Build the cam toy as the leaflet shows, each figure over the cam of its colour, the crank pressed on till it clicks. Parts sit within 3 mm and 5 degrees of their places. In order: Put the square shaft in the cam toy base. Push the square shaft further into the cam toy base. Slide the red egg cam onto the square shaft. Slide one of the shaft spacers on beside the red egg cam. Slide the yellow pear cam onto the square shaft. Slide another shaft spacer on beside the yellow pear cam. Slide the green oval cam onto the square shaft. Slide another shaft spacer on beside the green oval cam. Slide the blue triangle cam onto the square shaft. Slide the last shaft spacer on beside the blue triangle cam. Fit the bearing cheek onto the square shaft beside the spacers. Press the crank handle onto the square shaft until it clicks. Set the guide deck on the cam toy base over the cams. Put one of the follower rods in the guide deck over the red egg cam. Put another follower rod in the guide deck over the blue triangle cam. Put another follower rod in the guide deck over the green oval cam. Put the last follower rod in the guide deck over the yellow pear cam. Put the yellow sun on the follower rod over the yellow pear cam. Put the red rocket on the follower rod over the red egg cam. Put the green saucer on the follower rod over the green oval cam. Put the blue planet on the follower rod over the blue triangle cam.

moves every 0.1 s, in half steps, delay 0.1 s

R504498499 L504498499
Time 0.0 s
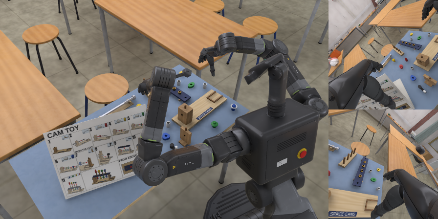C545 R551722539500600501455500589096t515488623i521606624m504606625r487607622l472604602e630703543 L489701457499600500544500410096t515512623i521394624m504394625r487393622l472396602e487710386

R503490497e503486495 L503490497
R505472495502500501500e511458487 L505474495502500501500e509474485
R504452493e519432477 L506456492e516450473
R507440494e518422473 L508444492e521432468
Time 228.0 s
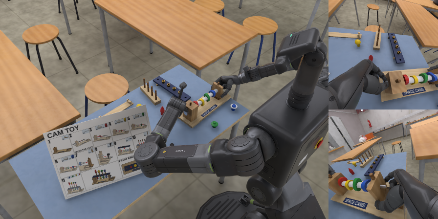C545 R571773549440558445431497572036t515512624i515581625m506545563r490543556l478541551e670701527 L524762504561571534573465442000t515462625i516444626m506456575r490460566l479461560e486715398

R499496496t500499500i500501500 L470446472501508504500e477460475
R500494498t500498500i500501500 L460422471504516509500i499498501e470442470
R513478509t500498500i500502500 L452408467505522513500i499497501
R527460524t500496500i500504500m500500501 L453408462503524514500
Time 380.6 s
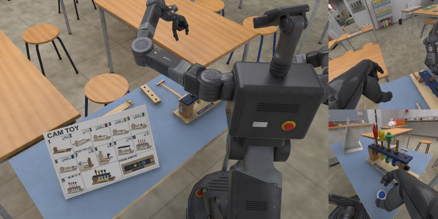C545 R591771528479579442405499532044t515517625i524577626m506576626r490540566l478540560e686696523 L520707586525594477432500427039t515491624i515416626m506457574r490460566l479461560e477678507

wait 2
Rt500499500i500502500m500500499
Rt500493501i498509501m499490495
Rt500483501i495519501m499477480
Rt500476499i494523499m500470462
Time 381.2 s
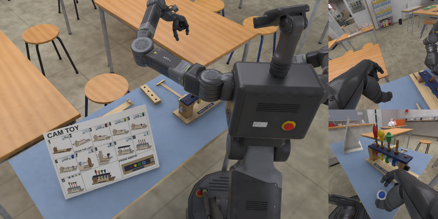C545 R591771528479579442405499532048t515513625i523583626m505570622r490540566l478540560e686696523 L520707586525594477432500427039t515491624i515416626m506457574r490460566l479461560e477678507

Rt500478498i494519497m501480458
Ri496510497m501491472
Rm501499489
Rm500500496
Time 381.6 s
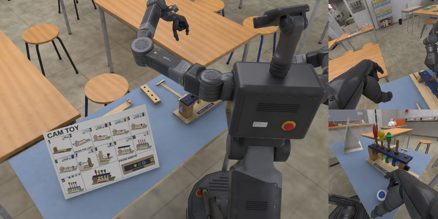C545 R591771528479579442405499532071t515489623i516605624m506544577r490540566l478540560e686696523 L520707586525594477432500427039t515491624i515416626m506457574r490460566l479461560e477678507

Rm500500498
R501502498t500510502i499495502
R502506500t500516502i499489502
R502510500t500515501i500489502
R502512500t500510499i500488500
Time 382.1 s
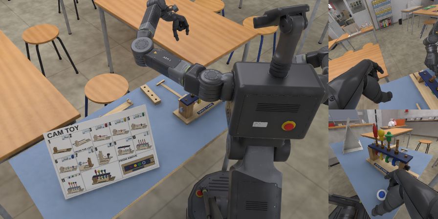C545 R591771528479579442405499532060t515497625i515600625m506544575r490540566l478540560e686697523 L520707585525594477432500427039t515491624i515416626m506457574r490460566l479461560e477678507

R501516498t500508499i500490499
R501520498t500511500i500491500
R503526495t500507500i500489500
R503538495t500504500i500495500
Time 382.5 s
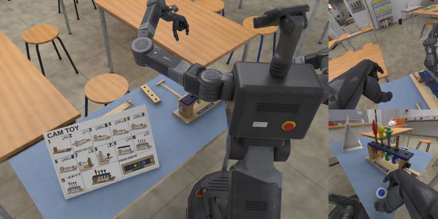C545 R591775528479579442405499532039t515510624i515586625m506544574r490540566l478540560e685700523 L520707586525594477432500427039t515491624i515416626m506457574r490460566l479461560e477678507

R501536498t500503500i500496500
R501518498i500497500
Ri500495500l501500499
Rt501516498i502481497m500500497r500501498l501500498
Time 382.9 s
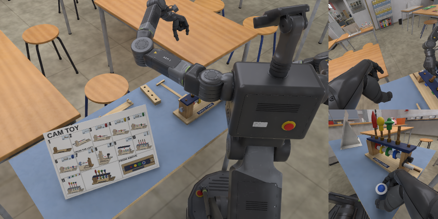C545 R591781528479579442405499532031t515515624i515579626m506544574r490540566l478540560e684704522 L520707586525594477432500427039t515491624i515416626m506457574r490460566l479461560e477678507

Rt502530493i504470492r500500497l501500497
Rt499498500i499505500m500500501r500500501l500499500
Rt499486502m500500502r500500502
Rt499483502i497519502l500500502
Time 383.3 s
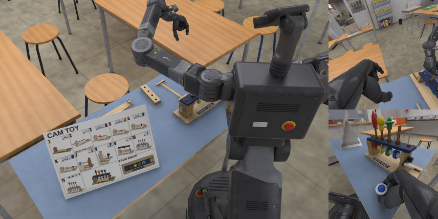C545 R592781528480579442405499532007t516530622i517562623m506543572r490540564l479539558e684704522 L520707586525594477432500427039t515491624i515416626m506457574r490460566l479461560e477678507

Rt499492501i499506501
Rt499505500i500497500
R502498501t500513500i501489500
R503500503t500515500i501488500
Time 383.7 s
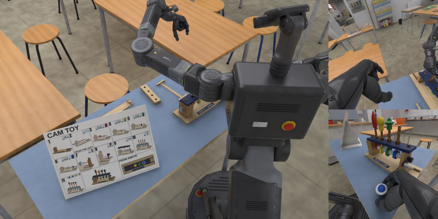C545 R591781528479579442405499532029t515516625i515578625m506544574r490540567l479539560e684704522 L520707585525594477432500427039t515491624i515416626m506457574r490460566l479461560e477678507

Rt499513500i500488500
Rt499501499i500496500
Rt499505498i500494498m500500499r500500498l500500499
Rt500510497i501490497m500500497r500500497l500500497
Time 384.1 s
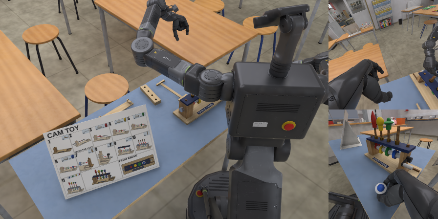C545 R592781529480579442405499532008t516531625i515564626m506544574r490540567l479539560e684704522 L520707585525594477432500427039t515491624i515416626m506457574r490460566l479461560e477678507

Rt500511498r500500497
Rt500506499i501495499m500500497r500500497l501500497
Rt499503500i500497500m500500497r500500497
R501490498m500500497r500500497l500501498
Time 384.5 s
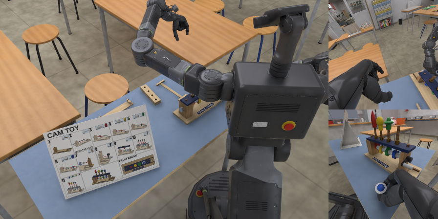C545 R592781529480579442405499532005t516533624i515562625m506544571r490540563l479539557e684704522 L520707586525594477432500427039t515491624i515416626m506457574r490460566l479461560e477678507

R501478498m500500497r500501498
R502466500t500503499
R502462500
R501470498
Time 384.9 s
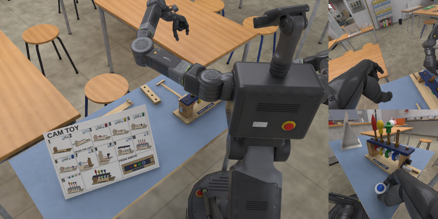C545 R592778529479579442405499532006t515532625i515563625m506544567r490541560l479540555e685701522 L520707586525594477432500427039t515491624i515416626m506457574r490460566l479461560e477678507

R501484498
hold
hold
hold
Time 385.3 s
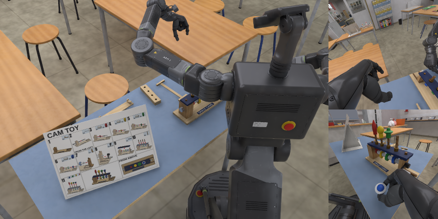C545 R592774529479579442405499532006t515532624i515562625m506544567r490541560l479540555e686699523 L520707586525594477432500427039t515491624i515416626m506457574r490460566l479461560e477678507

R503460512500496500500
R502422526500492500500
R496402532500488500500t501504499m500500501
R485406529498486500500
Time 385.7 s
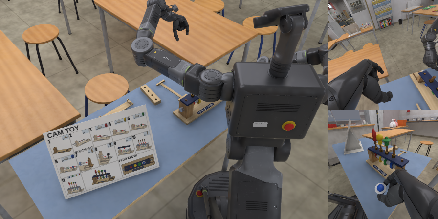C545 R592764532482579442404499529006t515532624i515562625m506544567r490541560l479540555e686694524 L520707586525594477432500427039t515491624i515416626m506457574r490460566l479461560e477678507

R468414529498486500500
R453422528498488500500
R438432524498488500500
R427436522499488502500
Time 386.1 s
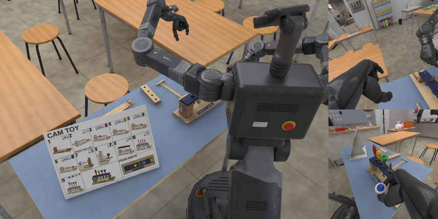C545 R584747539487578439402499520006t516532624i515562625m507544568r490541560l479540555e679685528 L520707586525594477432500427039t515491624i515416626m506457574r490460566l479461560e477678507

R421438522499488502500
R417436523500488500500 L503496497
R417438521500488500500e395492510
R424450519500488500500e400512503
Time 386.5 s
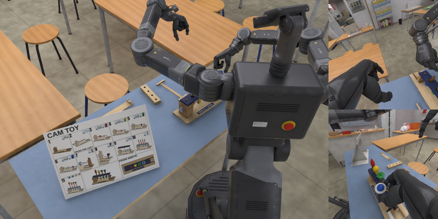C545 R567734544492578438401499510006t516532624i515563625m507544568r490541560l479540555e661681532 L520707586525594477432500427039t515491624i515416626m506457574r490460566l479461560e477678507

R453494510e435540498
R484534502e468550498
R501538498
hold
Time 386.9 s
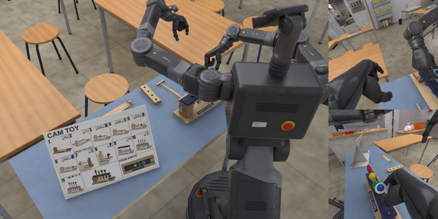C545 R559735546495577437400499506006t516532624i515563625m507544568r490541560l479540555e647687532 L520707586525594477432500426039t515491624i515416626m506457574r490460566l479461560e477678507

hold
Rt500503499
hold
R503502497500500502500
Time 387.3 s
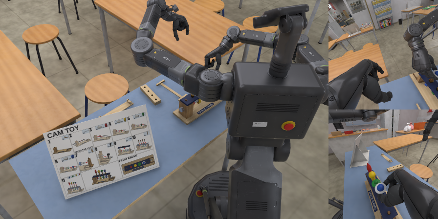C545 R559736546495578437400499506006t516532624i515562625m507544568r490541560l479540555e647688532 L520707585525594477432500427039t515491624i515416626m506457574r490460566l479461560e477678507

R505510497501500506500t501505499i501496499
R505514497
R504516499
R502516501
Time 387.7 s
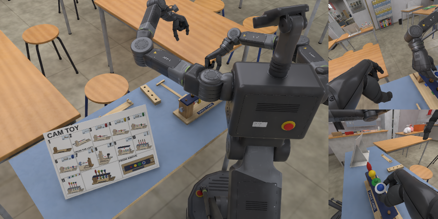C545 R559738546493578438400496506005t516533624i516563625m507544568r490541560l479540555e648690531 L520707586525594477432500427039t515491624i515416626m506457574r490460566l479461560e477678507

R502518500
R504514499
hold
hold
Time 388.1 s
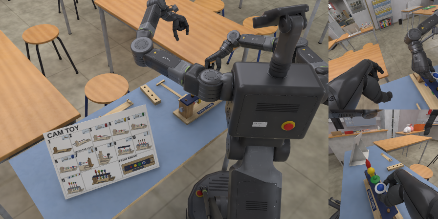C545 R559742546493578437400496506005t516533624i516563625m507544568r490541560l479540555e648692531 L520707586525594477432500427039t515491624i515416626m506457574r490460566l479461560e477678507

hold
Rt500503499
Rt500501500i500499500
Rt500499500i500501500
R501498496t500499500i500502500
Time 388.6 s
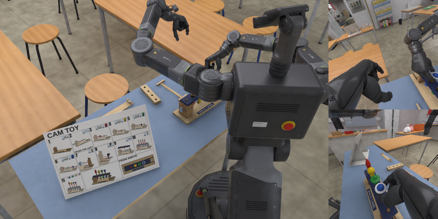C545 R559742546493578438400496506006t516532624i516563626m507544568r490541560l479540555e648692531 L520707585525594477432500427039t515491624i515416626m506457574r490460566l479461560e477678507

Rt500498500i500502500
Rt500497500i500503500
Rt500494500i500505500m500500501r500500501l500500501
Rt500489500i500510500m500500502r500500502l500499502
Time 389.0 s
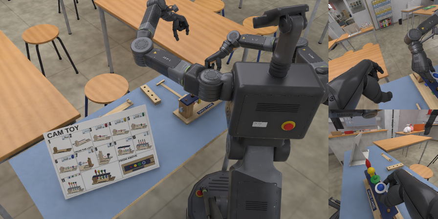C545 R559742546493578438400496506009t516530624i516565626m507544568r490541560l479540555e648692531 L520707586525594477432500427039t515491624i515416626m506457574r490460566l479461560e477678507

Rt499485500i499514500m500500502r500499504l501499503
Rm500500504r500499504
Rm500500504r500500502l500500502
Ri500501500r499500502l500500502
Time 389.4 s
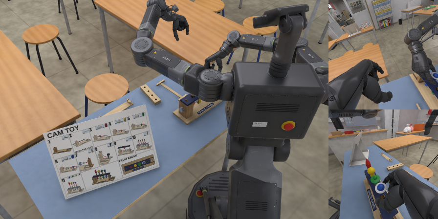C545 R559742546493578438400496506030t515516624i515579626m507544571r491540564l479539558e648692531 L520707586525594477432500427039t515491624i515416626m506457574r490460566l479461560e477678507

hold
Rr500500501
Rm500500501
hold
R503496497
hold
R502496500
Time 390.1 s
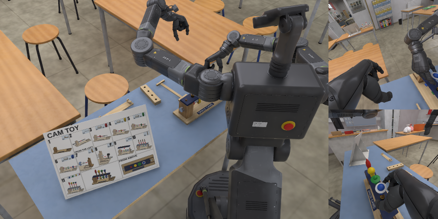C545 R559742546493578438400496506034t515513624i515580626m507544574r490540566l479539559e648692531 L520707586525594477432500427039t515491624i515416626m506457574r490460566l479461560e477678507

R502496500
R501490504
R504474516
R505456530
R507446535
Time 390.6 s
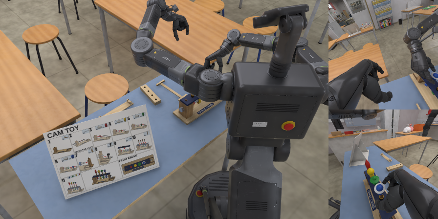C545 R560739548493578438400496507034t515513624i515580626m507544574r490540566l479539559e647691531 L520707585525594477432500427039t515491624i515416626m506457574r490460566l479461560e477678507

R508442531
R504442491
R498442445
R500442418
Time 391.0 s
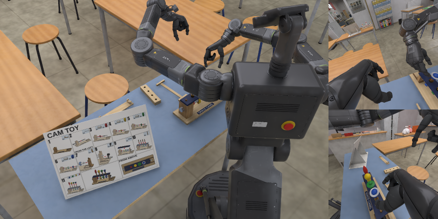C545 R560728552493578438400496506034t515513624i515580626m507544574r490540566l479539559e645685532 L520707586525594477432500427039t515491624i515416626m506457574r490460566l479461560e477678507

R500448418
R501468448
R501488479
hold
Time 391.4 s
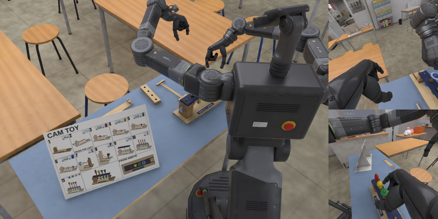C545 R560719538493578438400496506033t515513624i515580626m507544574r490540566l479539559e655678532 L520707585525594477432500427039t515491624i515416626m506457574r490460566l479461560e477678507

hold
hold
hold
hold
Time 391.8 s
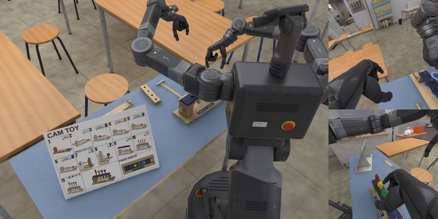C545 R560719538493578438400496506033t515513624i515580626m507544574r490540566l479539559e655678532 L520707586525594477432500427039t515491624i515416626m506457574r490460566l479461560e477678507

hold
hold
hold
hold
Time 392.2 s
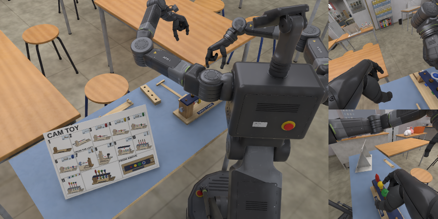C545 R560719538493578438400496506033t515513624i515580626m507544574r490540566l479539559e655678532 L520707585525594477432500427039t515491624i515416626m506457574r490460566l479461560e477678507

hold
hold
hold
hold
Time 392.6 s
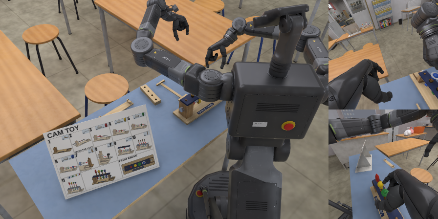C545 R560719538493578438400496506033t515513624i515580626m507544574r490540566l479539559e655678532 L520707585525594477432500427039t515491624i515416626m506457574r490460566l479461560e477678507

done
